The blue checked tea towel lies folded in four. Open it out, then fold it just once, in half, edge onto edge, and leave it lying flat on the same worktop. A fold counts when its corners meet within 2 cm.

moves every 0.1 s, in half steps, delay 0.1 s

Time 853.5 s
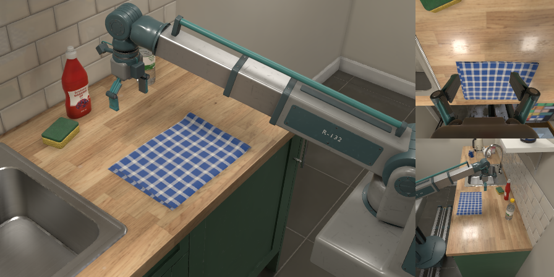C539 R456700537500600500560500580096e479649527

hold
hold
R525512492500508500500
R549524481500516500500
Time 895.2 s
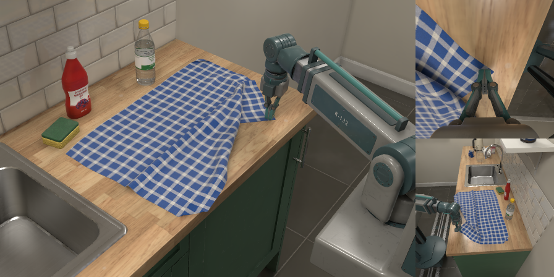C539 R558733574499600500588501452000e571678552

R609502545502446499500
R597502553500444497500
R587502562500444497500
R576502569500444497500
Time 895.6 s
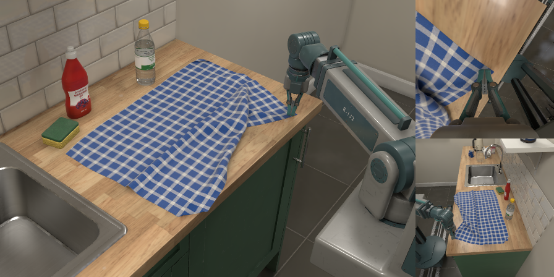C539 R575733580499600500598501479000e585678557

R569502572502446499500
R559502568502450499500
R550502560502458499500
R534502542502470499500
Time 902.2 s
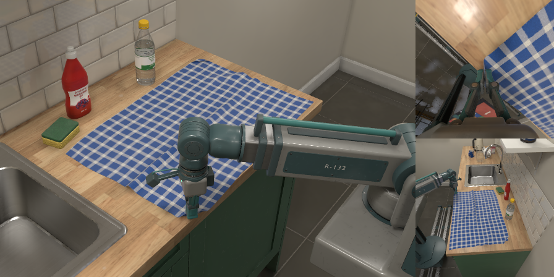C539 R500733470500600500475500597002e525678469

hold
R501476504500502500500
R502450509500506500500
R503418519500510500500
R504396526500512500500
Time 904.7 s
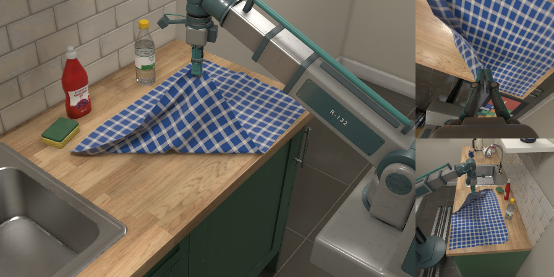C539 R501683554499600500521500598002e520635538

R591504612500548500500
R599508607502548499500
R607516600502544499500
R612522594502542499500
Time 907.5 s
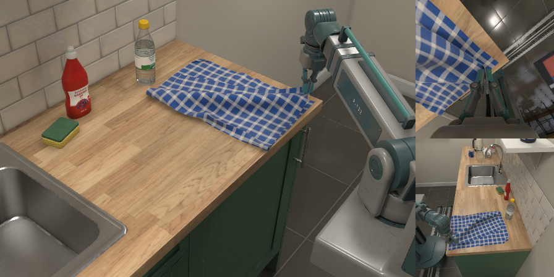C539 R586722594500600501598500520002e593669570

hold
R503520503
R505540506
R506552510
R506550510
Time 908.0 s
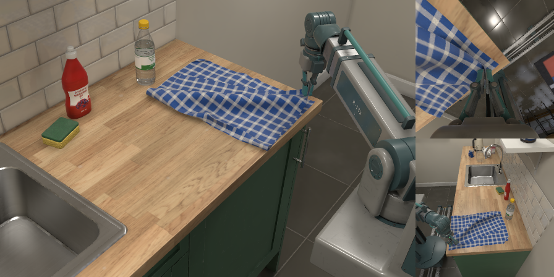C539 R586726594500600500598500520002e593671570

R504536507
R504520505500500500500
R501508502
hold
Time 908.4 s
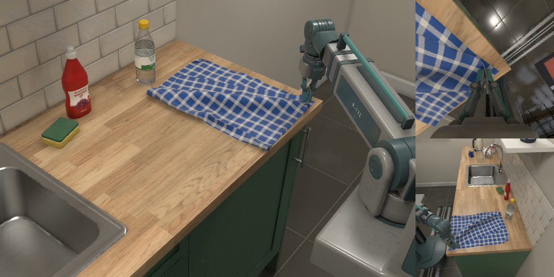C539 R587731596500600500598500520002e593676571

hold
hold
R500500500500500500536
hold
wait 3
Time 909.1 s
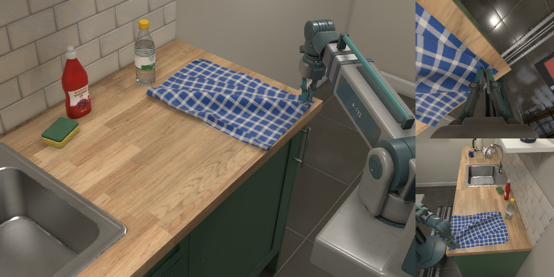C539 R587731596500600500598500520009e593676571

hold
hold
hold
hold
R500486500
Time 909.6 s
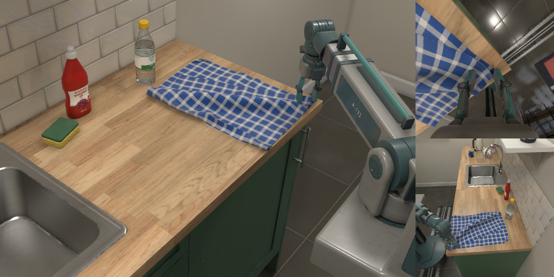C539 R587731596500600500598500520038e593676571

R500470500
R500452500
R498440501500500500497
R478442511500488500500
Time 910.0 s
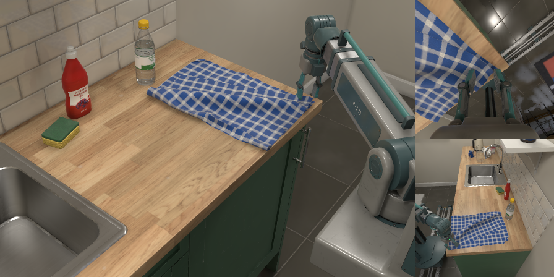C539 R587727596500600500598500520038e593674571

R453452525500474500492
R419462542500456500500
R397468556500444500496
R380474563500436500500
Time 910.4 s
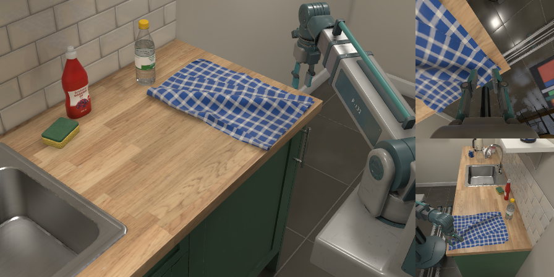C539 R580719600500600500594500534029e589667575

R371480568500430500495
R368486571500428500500
R365492571500426500496
R365496571500426500500
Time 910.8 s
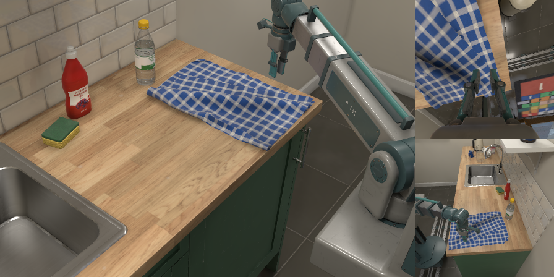C539 R560716610500600500575500566019e572663586

R365498571500426500495
R367500569500428500500
R368502571501428502497
R367506569501428502500
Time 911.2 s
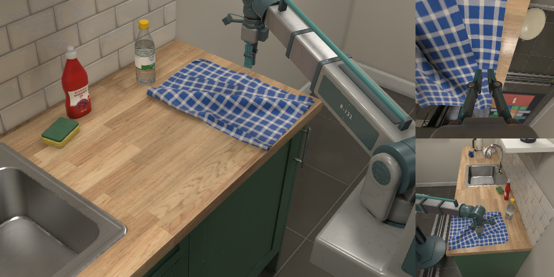C539 R539715621500600500544500590010e553662597

R368510571501428502500
R369518570500428500500
R374524566500432500493
R387528559500438500500
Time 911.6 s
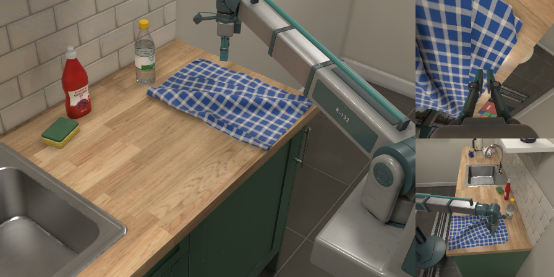C539 R519717631500600500507500600006e534663609

R403528550500448500500
R433522535500464500500
hold
R485504508501492502500
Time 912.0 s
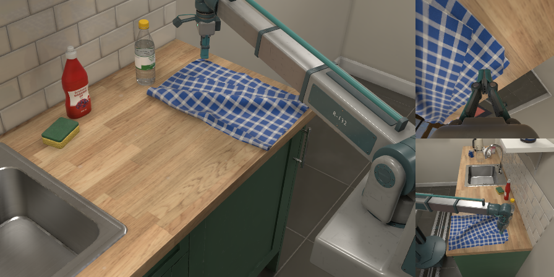C539 R504721639501600500481500598000e519667618

hold
hold
hold
R497508521
R496514541500502500500
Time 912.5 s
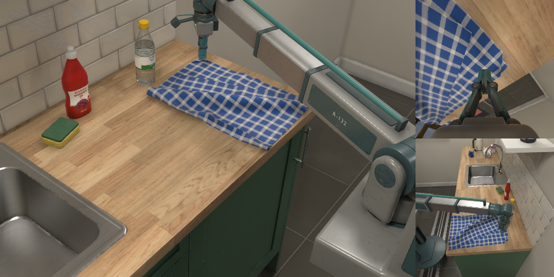C539 R503722639500600501478499598000e517667618

R493522562500504500500
R493526570
R493534568500504500500
R493542559500504500500
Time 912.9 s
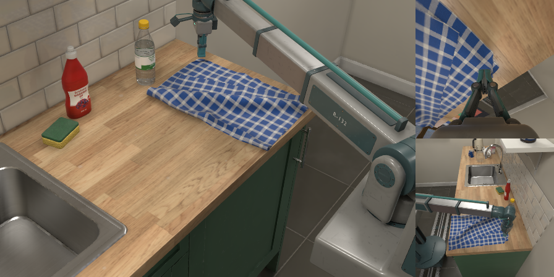C539 R502724647500600501480499598000e516669626

R496546541
R497544524
R498532510
hold
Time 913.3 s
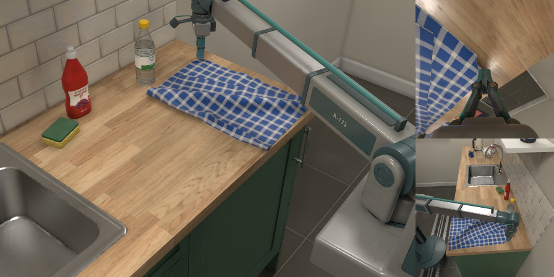C539 R501731654500600500481500598000e515675633

R498506507
R498502513
R497500518
R496500522
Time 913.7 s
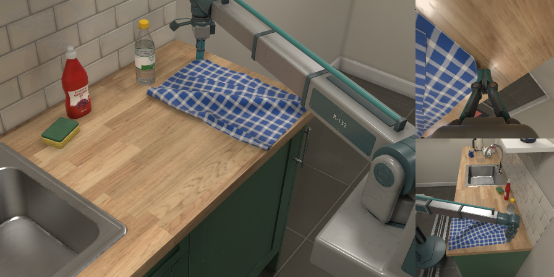C539 R501733655500600500482499598000e515677634

R497500524
R497500524
R497500518
R498498510
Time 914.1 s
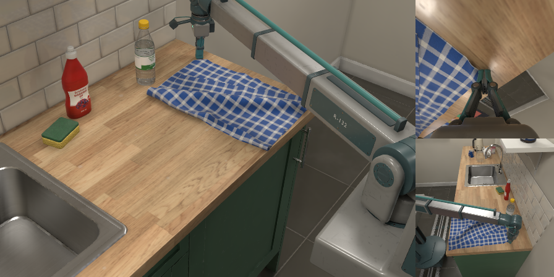C539 R501733659500600500482500598000e514677637

R498486504
R500472503
R500450497
R502436487
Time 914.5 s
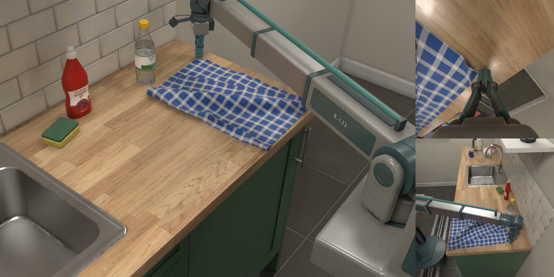C539 R500732660500600501482499598000e514676639

R507438462
R509452441
R509470447
R505486463
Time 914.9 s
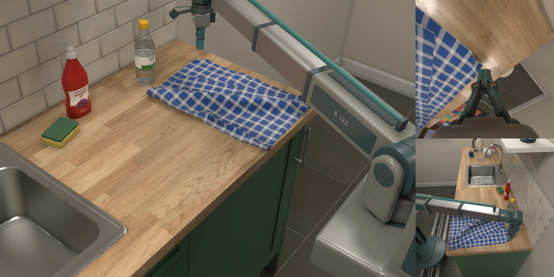C539 R501722656500600501482499598000e515668635

hold
hold
hold
hold
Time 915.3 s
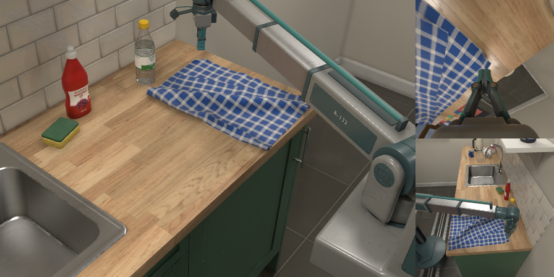C539 R502721652500600501482499598000e515666630

R502520493
R504540489
R502556490
R502562499
R498554510
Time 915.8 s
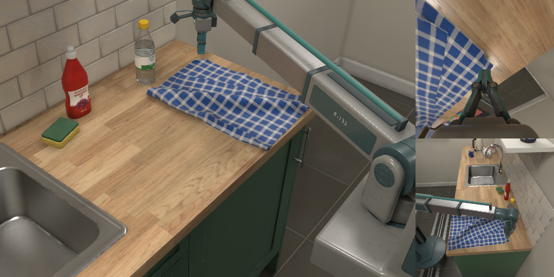C539 R502725651500600500482499598000e516670629

R498544515
R498528513
R499514508
hold
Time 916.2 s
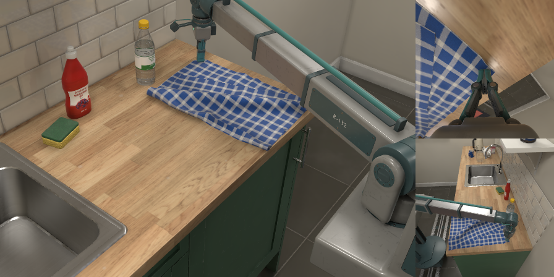C539 R502733652500600500482500598000e515677631

hold
hold
R498486501
R499470498500498500510
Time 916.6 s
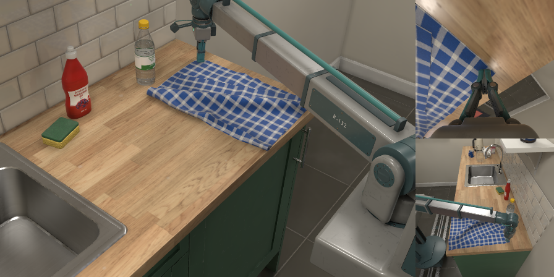C539 R502733653500600501482499598000e515677631

R495450486500492500507
R488440465500484500517
R476446433500466500500
R466458404500452500524
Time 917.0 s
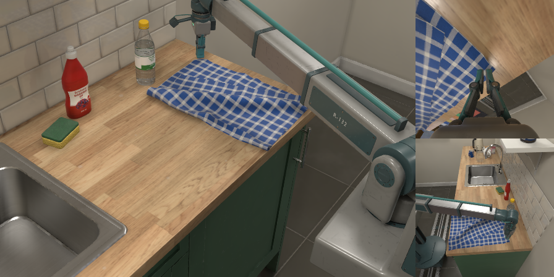C539 R501726650500600501477499597004e515672630

R461472386500440500500
R457484378500438500522
R460492388500442500500
R465496406500450500500
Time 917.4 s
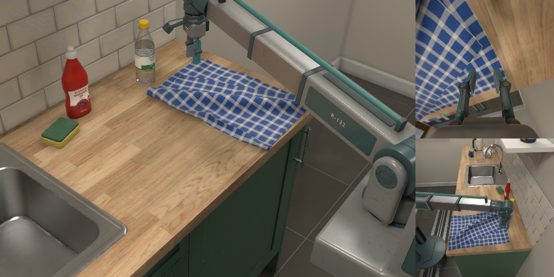C539 R495722633500600501449499586036e511667615

R479498436499466498500
R488498465
hold
hold
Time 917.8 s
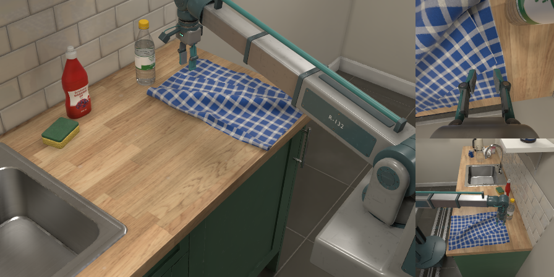C539 R492721623500600501434500575036e508667604

hold
hold
R498518501500496500500
R498536501500492500500
R500552503500490500500
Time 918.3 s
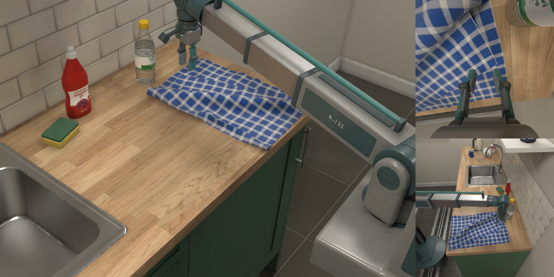C539 R491721623500600500434500575036e507667604

R500556503500492500500
R500552503
R498542501
R500528500
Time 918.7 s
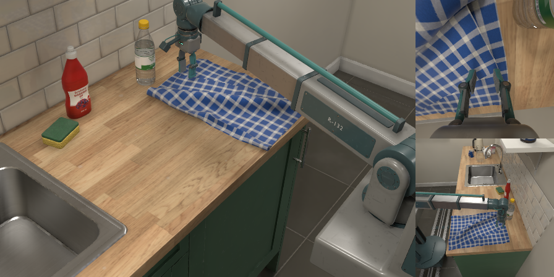C539 R491729623500600500430500572036e507674604

hold
hold
R500502500
hold
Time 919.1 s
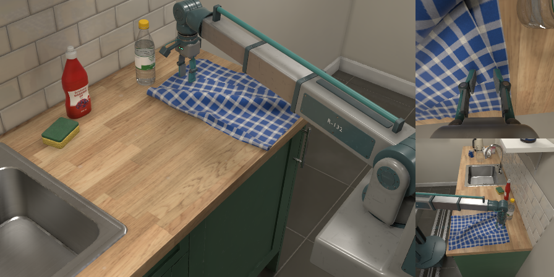C539 R491733623500600500430500571036e507677604

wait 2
R500500500500500500492
R502498499500500500490
R503498497500500500490
R503498497500500500490
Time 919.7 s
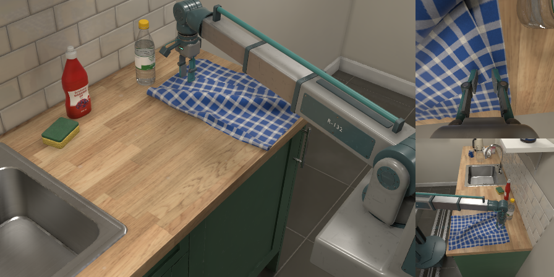C539 R491733623500600500430500571025e507677604

R503500497500500500490
R503500497500500500490
R503502497500500500492
R503502497500500500495
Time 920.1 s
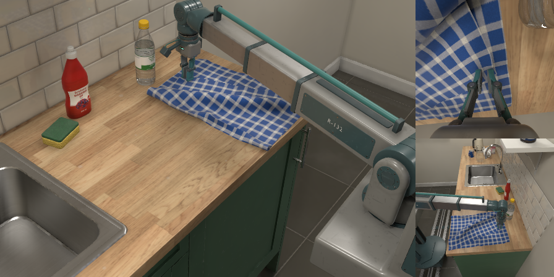C539 R492733623500600500430500571006e508677603

R503502497
hold
hold
hold
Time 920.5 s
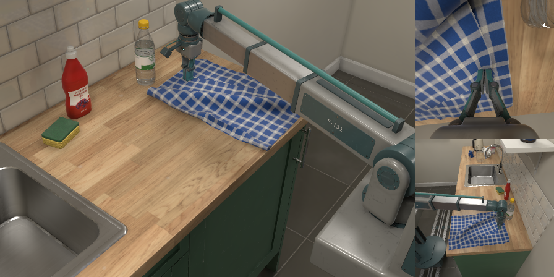C539 R492733622500600500430500571001e508677603

hold
R502494499
R502488499
R501482502
R503478503500500500495
hold
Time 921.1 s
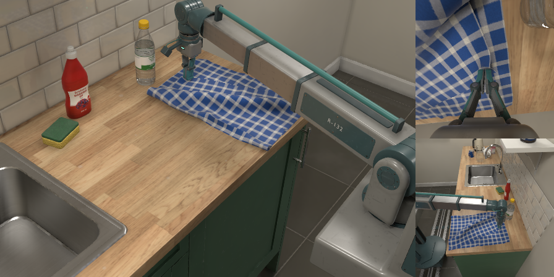C539 R492731622500600500430500571001e508676603

R503490503
hold
hold
hold
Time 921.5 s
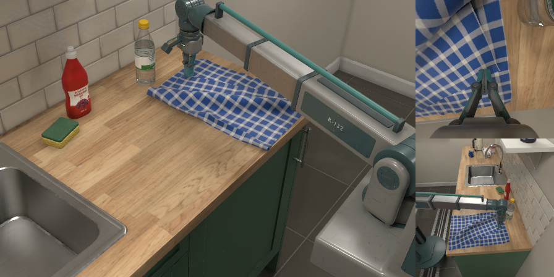C539 R493729623500600500430500571000e509674603

hold
hold
R500498500500472500519
R500496500500444500538
R501496502500422500500
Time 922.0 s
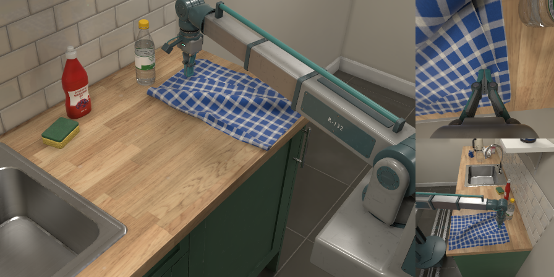C539 R493729623500600500426500567000e509674603

R501500502500418500500
R500506500500438500500
R500510500500462500500
R500514500
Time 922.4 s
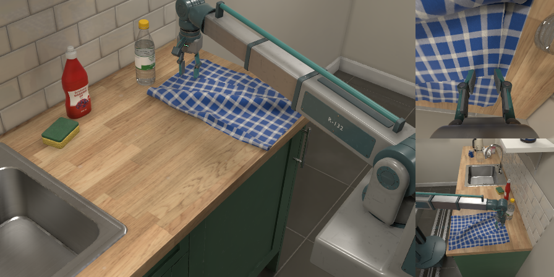C539 R493729623500600500406500534038e509674603

R500518500
R500518500
R500518500
hold
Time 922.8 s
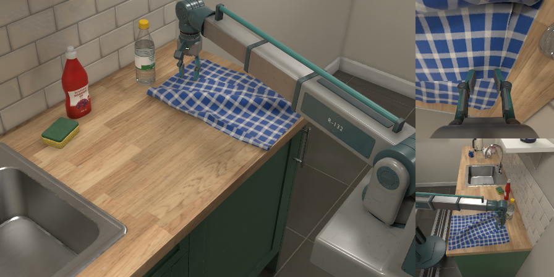C539 R493732623500600500404500530038e509676603

hold
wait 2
R502500499500500500490
R504498499500500500490
R509498498500500500490
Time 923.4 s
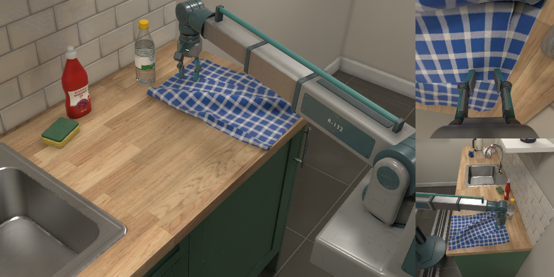C539 R493733623500600500405500530038e509677603

R509498498500500500490
R510500496500500500490
R509500498500500500490
R510502496500500500491
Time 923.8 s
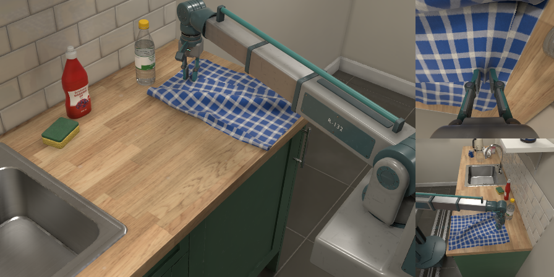C539 R494733623500600500405500530018e510677603

R509502498500500500494
hold
R504500499500500500495
hold
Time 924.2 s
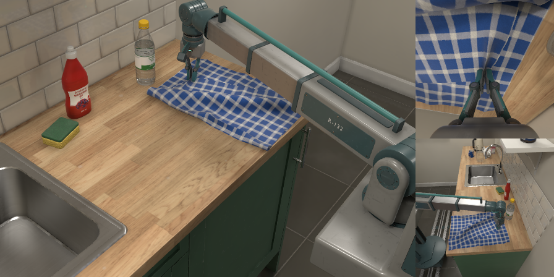C539 R495733622500600500405500530004e511677602

hold
hold
hold
R502486506500502500500
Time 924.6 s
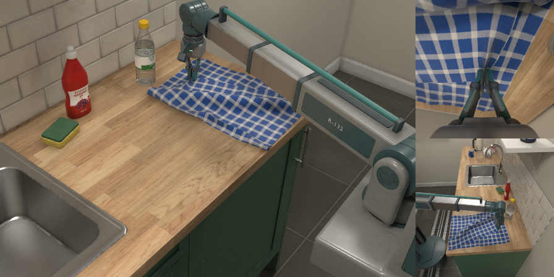C539 R496733622500600500405500530002e512677602

R508472515
R515468535500510500500
R523476554500516500500
R530488570500522500500
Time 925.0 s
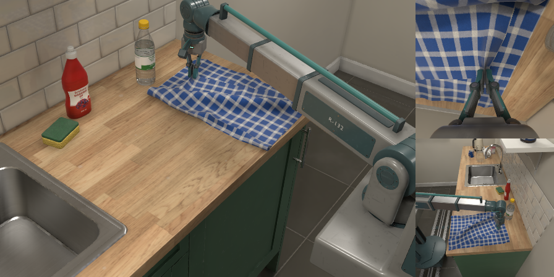C539 R497730624500600500405500531002e512674604

R533494577500524500500
R534498582500526500500
R534500582500526500500
R533502580500526500500
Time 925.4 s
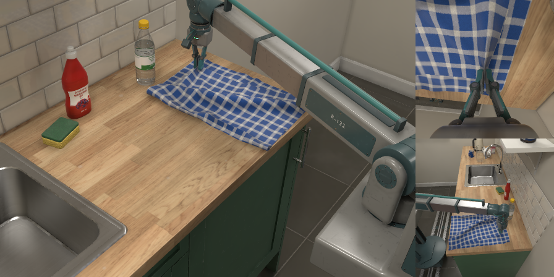C539 R501728635500600500409500542002e516673615

R533506574500522500500
R527514561500516500500
R521522545502510499500
R511520528
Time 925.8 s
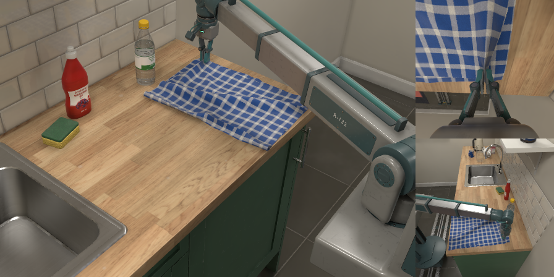C539 R506729647500600500415500553002e520673626

hold
hold
hold
hold
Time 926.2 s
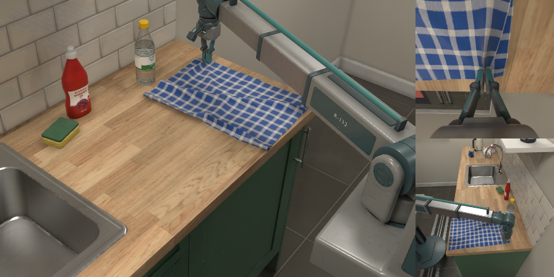C539 R508731650500600500416500555002e521676629

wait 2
R504502505498496501500
R507504508498494501500
R508506509
R504508507500496500510
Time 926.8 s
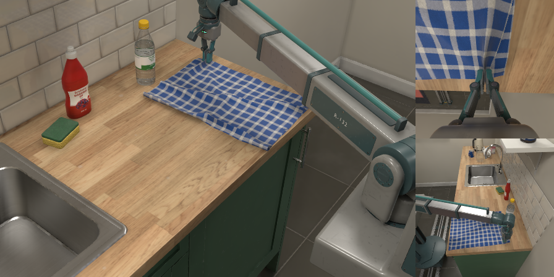C539 R508731651500600500416500553002e521676629

R497506505500498500509
R491504505500500500520
R487500506500500500500
R484500509500500500522
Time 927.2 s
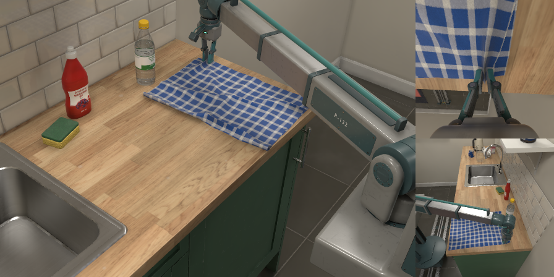C539 R508733652500600500415500552012e521677630

R484500509
R485500510
hold
R494498505
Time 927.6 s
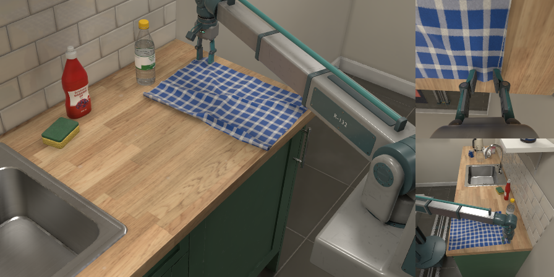C539 R506733653500600500415500552034e519677632

R497486503
R498470501
R500442500
R502424499
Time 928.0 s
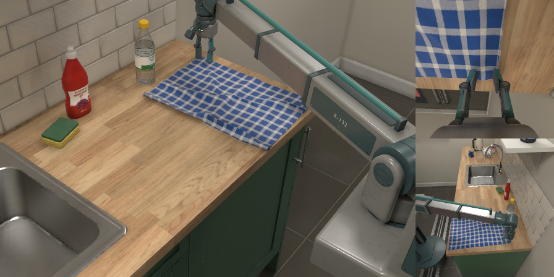C539 R505731654500600500415500552034e518675632

R502434499
hold
hold
hold
